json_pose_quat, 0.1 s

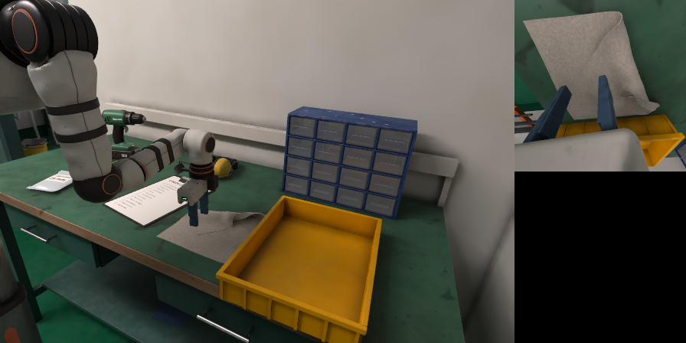R 349 -240 879, 2 1 -100, 98 18 2, 55. Camera -260 -701 1329, 83 40 -39, 45 -89 4
{"arm": {"position": [0.349, -0.240, 0.879], "rotation": [0.006, 0.638, 0.770, 0.008], "gripper": 0.055}}

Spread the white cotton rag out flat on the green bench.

{"arm": {"position": [0.349, -0.243, 0.860], "rotation": [0.002, 0.684, 0.729, 0.003], "gripper": 0.056}}
